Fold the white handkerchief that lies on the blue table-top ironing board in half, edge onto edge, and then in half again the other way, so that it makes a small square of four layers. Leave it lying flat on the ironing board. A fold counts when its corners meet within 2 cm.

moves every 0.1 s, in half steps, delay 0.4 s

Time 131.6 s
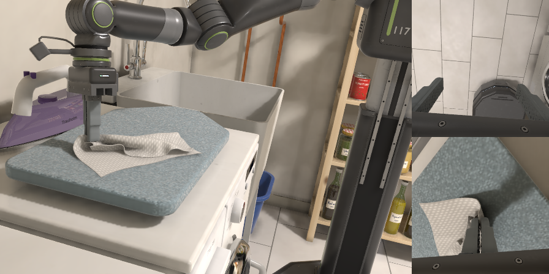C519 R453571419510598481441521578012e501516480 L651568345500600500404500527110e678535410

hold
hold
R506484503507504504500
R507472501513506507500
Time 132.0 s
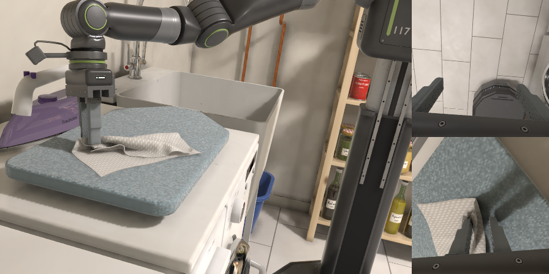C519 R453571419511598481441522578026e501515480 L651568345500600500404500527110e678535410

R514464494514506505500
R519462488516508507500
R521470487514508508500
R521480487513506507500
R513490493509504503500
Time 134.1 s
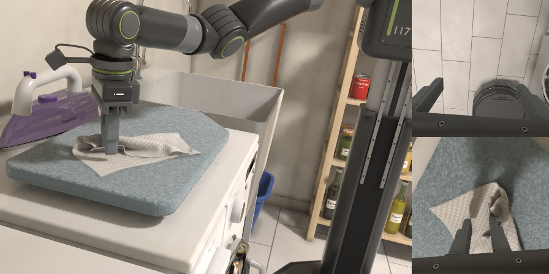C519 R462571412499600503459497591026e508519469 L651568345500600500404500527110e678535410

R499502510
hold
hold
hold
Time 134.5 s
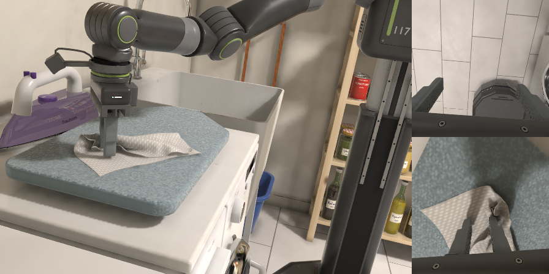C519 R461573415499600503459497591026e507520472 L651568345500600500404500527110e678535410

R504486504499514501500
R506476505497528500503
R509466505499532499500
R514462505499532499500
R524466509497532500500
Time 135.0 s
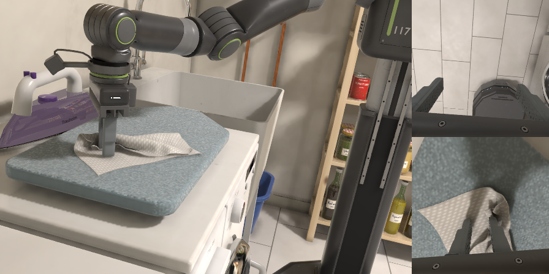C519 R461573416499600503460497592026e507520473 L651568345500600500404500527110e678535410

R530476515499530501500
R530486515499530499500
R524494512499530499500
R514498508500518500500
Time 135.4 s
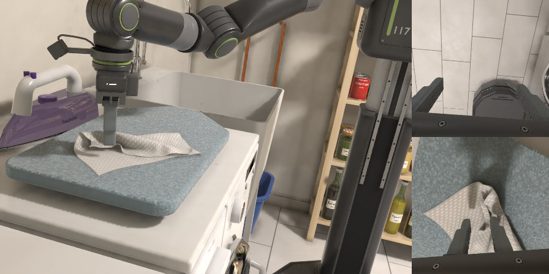C519 R463566416500600501484499599029e505521477 L651568345500600500404500527110e678535410

hold
hold
R487496499500486500492
R469496498503474500500
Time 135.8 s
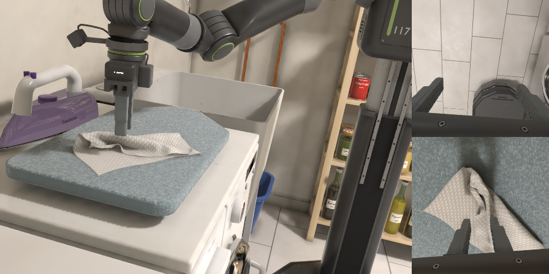C519 R468564419499600500506500600029e505523481 L651568345500600500404500527110e678535410

R462504497504470501500
R467516497504468501500
R480528501504468504500
R493532502504468504500
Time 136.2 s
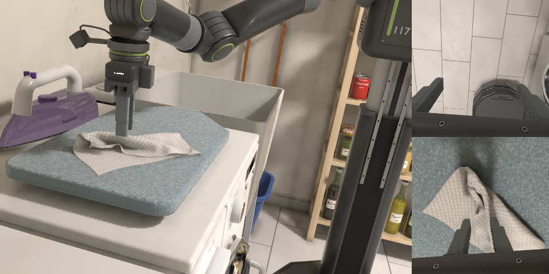C519 R466564418500600501500499600029e505521479 L651568345500600500404500527110e678535410

R500528503504470501500
R503518503504472501500
R504508501501482501500
hold
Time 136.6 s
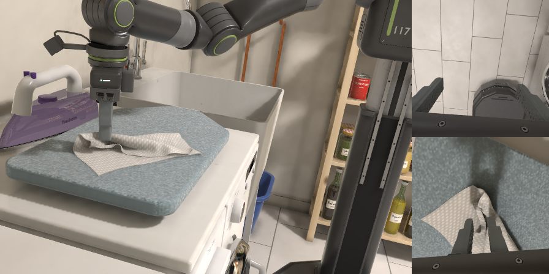C519 R459569418498600504476495597021e506519473 L650568345500600500404500527110e678535410

R504498504
hold
hold
hold
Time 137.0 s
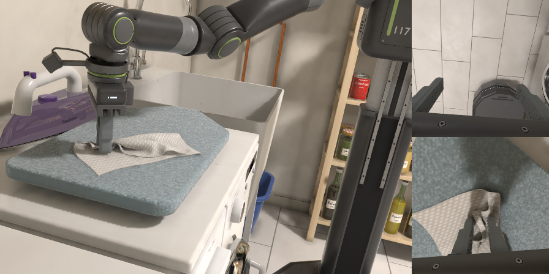C519 R459573418497600506460493591021e507520472 L651568345500600500404500527110e678535410

R500498506
R500498508500500500490
R500498511
R500498511
hold
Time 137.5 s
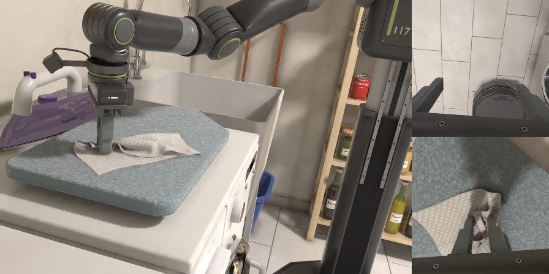C519 R459573418497600506460493591021e507520472 L651568345500600500404500527110e678535410

hold
R503498503500500500486
hold
hold
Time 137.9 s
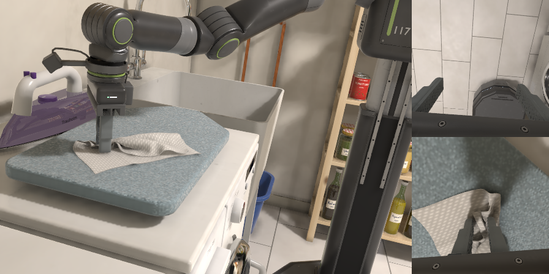C519 R458573419497600506460493591020e506520474 L651568345500600500404500527110e678535410

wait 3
R504488501500498500500
R504476501499496499500
R504466498497494500500
R506462497497494500500
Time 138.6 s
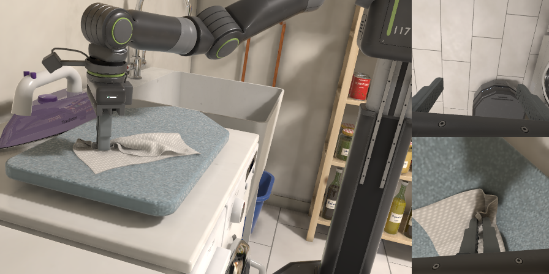C519 R458573420497600506460493591007e506520474 L651568345500600500404500527110e678535410

R511462491499496499500
R514464488499496499500
R512472487499494499500
R511480488499494499500
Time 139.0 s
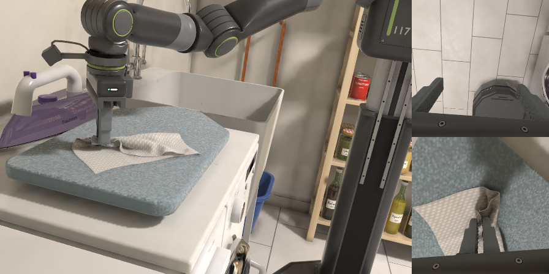C519 R459568419497600505456494590007e505518474 L650568345500600500404500527110e678535410

R508490494
R506496500
hold
hold
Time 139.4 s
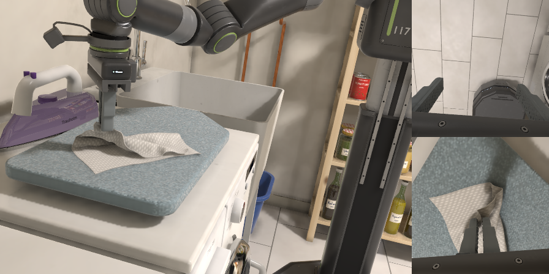C519 R460562416498600504453496588007e505516472 L651568345500600500404500527110e678535410

hold
hold
hold
hold
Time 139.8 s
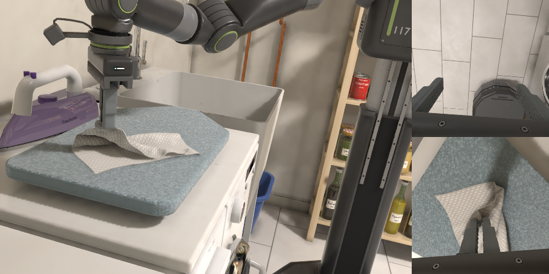C519 R461561415499600504452496588007e505516472 L651568345500600500404500527110e678535410

hold
R505490491499496501500
R509484479499490504500
R516484463500488503500
R518490451500488503500
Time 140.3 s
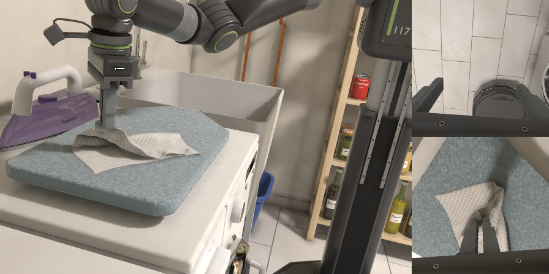C519 R461561415499600504452496588007e505516472 L651568345500600500404500527110e678535410

R518504449499490504500
R516514454500490506500
R512518470502488504500
R510516487500488503500
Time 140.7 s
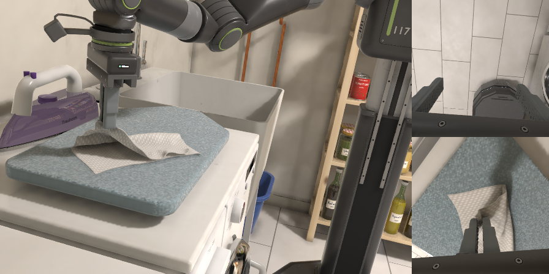C519 R463559407496600503445495583007e508514464 L651568345500600500404500527110e678535410

R506508500
hold
hold
hold
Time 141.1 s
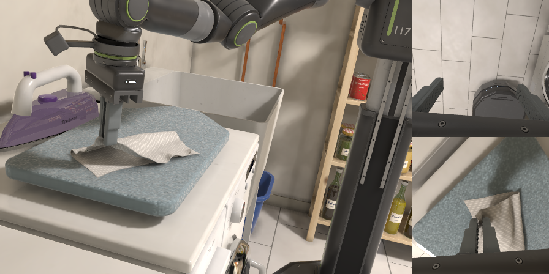C519 R465563399494600504438493578007e513511457 L651568345500600500404500527110e678535410

hold
hold
hold
hold
hold
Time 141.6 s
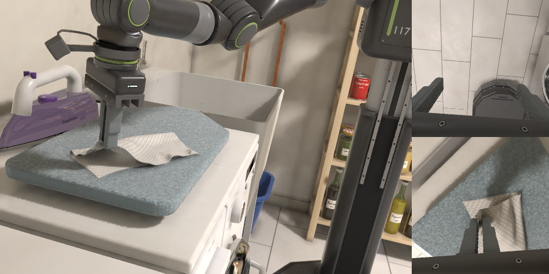C519 R465564399493600503438493578007e513512457 L651568345500600500404500527110e678535410

R510504495
R514514488
R514524488
R510528495499500501518
R507524501
R504516504
R504506504
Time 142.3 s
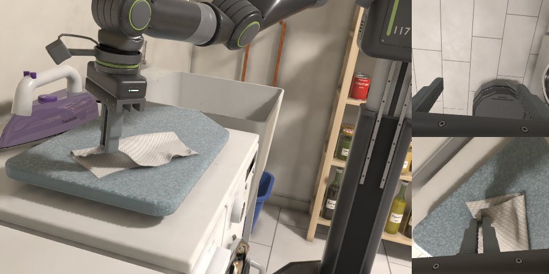C519 R466566397493600503438493578007e515511454 L651568345500600500404500527110e678535410

hold
hold
hold
hold
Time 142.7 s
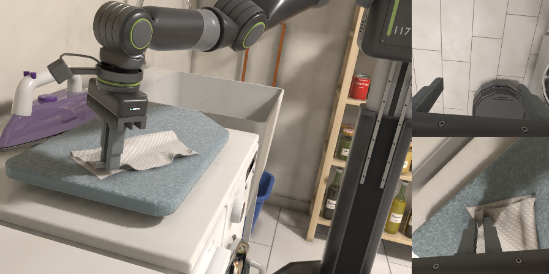C519 R467572396493600503438493578024e516511453 L651568345500600500404500527110e678535410

hold
hold
hold
R504496507
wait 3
R507478507497484503500
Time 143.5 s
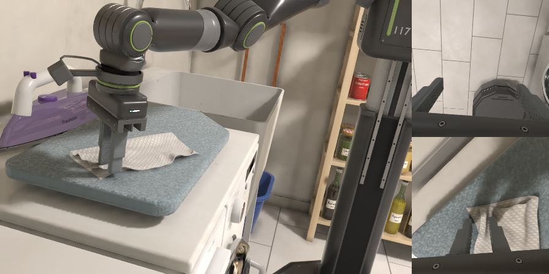C519 R467572396493600503438493578025e516512453 L651568345500600500404500527110e678535410

R513458512494470503500
R525450526494466503500
R538448539494466503500
R552456552496466504500
R567466563497466503500
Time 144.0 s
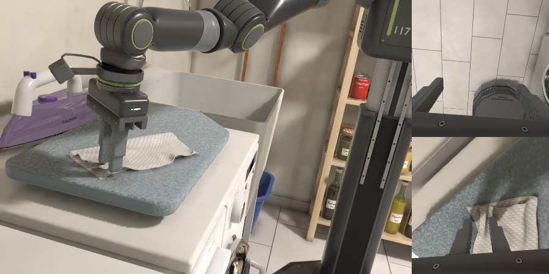C519 R467569397492600501432494573025e514516459 L651568345500600500404500527110e678535410

R576480571500464500500
R577492573500464500500
R571502567501464499500
R561510561504464498500
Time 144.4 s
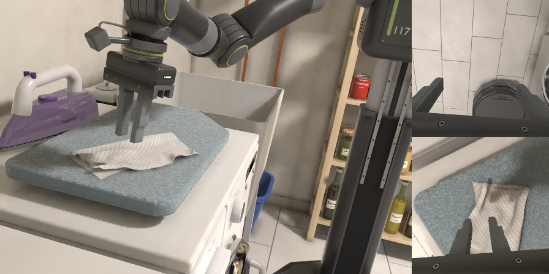C519 R476559406489599494415493553025e510527476 L651568345500600500404500527110e678535410

R548518545504464498500
R532522527503466497500
R516514515503476497500
R507504507
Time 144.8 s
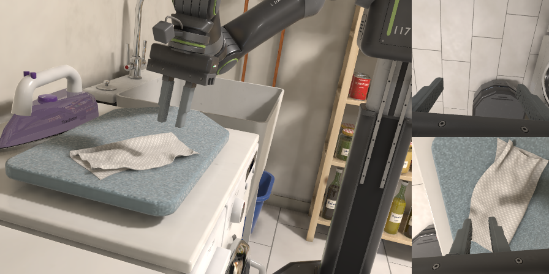C519 R492558421490599492404492528025e508533493 L651568345500600500404500527110e678535410

hold
hold
hold
hold
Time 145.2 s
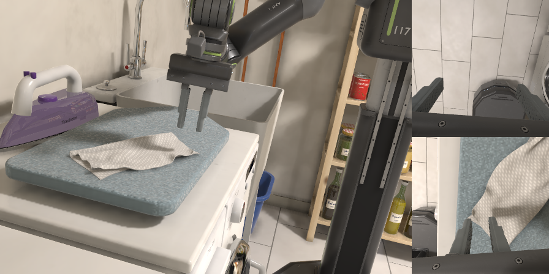C519 R497562426492599492400493507025e509535498 L651568345500600500404500527110e678535410

R501498501
R500500500
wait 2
R510506498501496499500
R517518497503492497500
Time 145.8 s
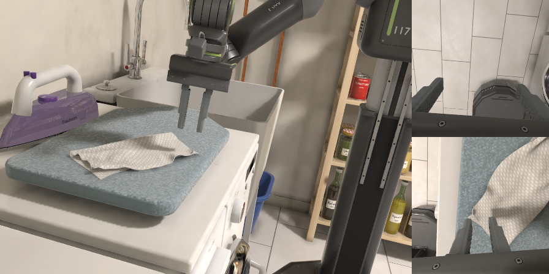C519 R497562426493599492400493507025e509536497 L651568345500600500404500527110e678535410

R517528497504490496500
R514532500504490496500
R511530500501490496500
R507524501501490496500
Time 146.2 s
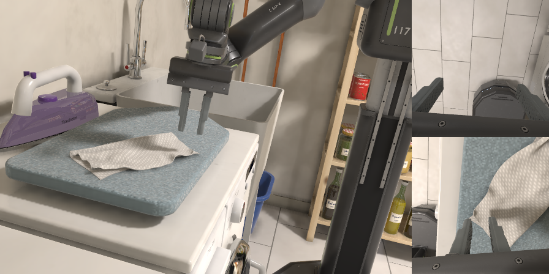C519 R499564425494600493400495504025e511537496 L651568345500600500404500527110e678535410

R504518501503490497500
R503510500503490497500
R499504501
R496500502500498500492
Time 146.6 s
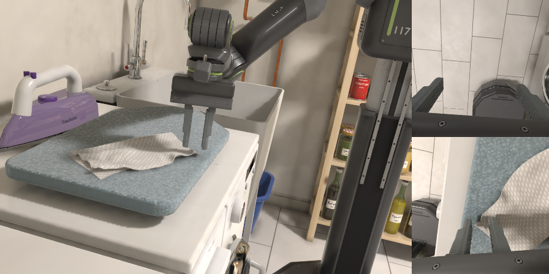C519 R501571425499600495400498496025e514540496 L651568345500600500404500527110e678535410

R493498502
R494496500500500500485
R496496502
R496498502
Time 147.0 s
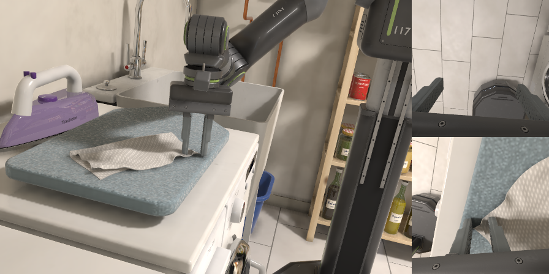C519 R500573424500600497400500491025e514541495 L651568345500600500404500527110e678535410

hold
R501498501500500500497
R501496501
R501496501500500500495
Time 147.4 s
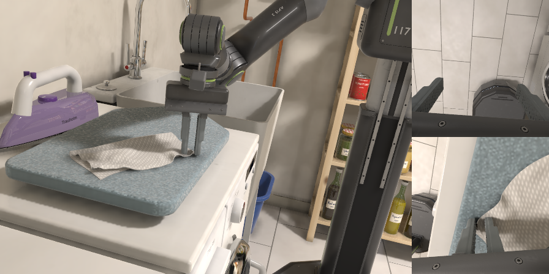C519 R498573424500600497400500491009e513540495 L651568345500600500404500527110e678535410

hold
hold
hold
hold
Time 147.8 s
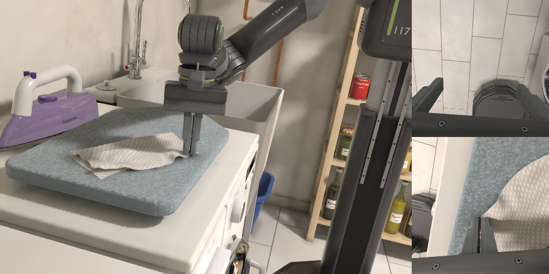C519 R498573424501600497400500491002e513540495 L651568345500600500404500527110e678535410

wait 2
R502486504497498506500
R500474506495494511500
R500466508496492513500
R502462510496494513500
R506464514496494513500
R510472515496494513500
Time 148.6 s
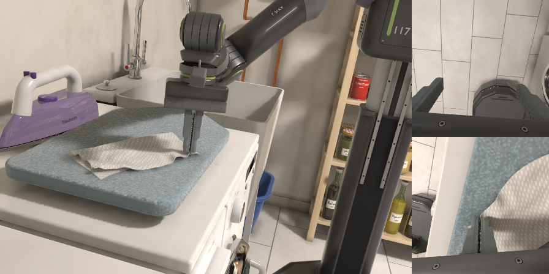C519 R498570425496600495401496489002e513539496 L651568345500600500404500527110e678535410

R510492512496494513500
R506510508497494511500
hold
hold
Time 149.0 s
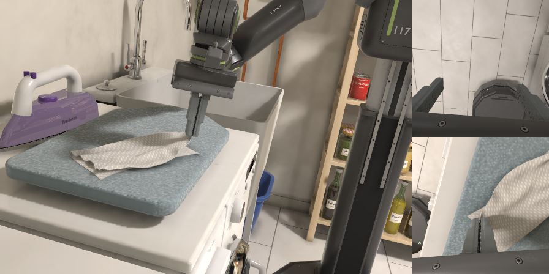C519 R499563427487599491402486484002e511538499 L651568345500600500404500527110e678535410

hold
hold
R503498503
R504500501
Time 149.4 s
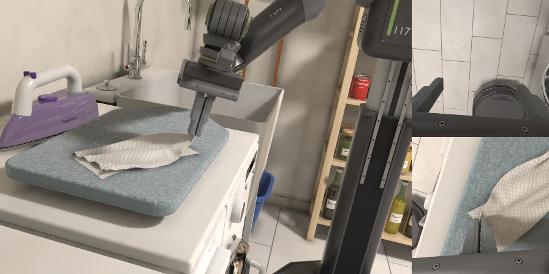C519 R499565428482598490404481482002e513540500 L651568345500600500404500527110e678535410

R506506497
R507514496
R507520498
R506524500499500501522
R503520500
R501512501
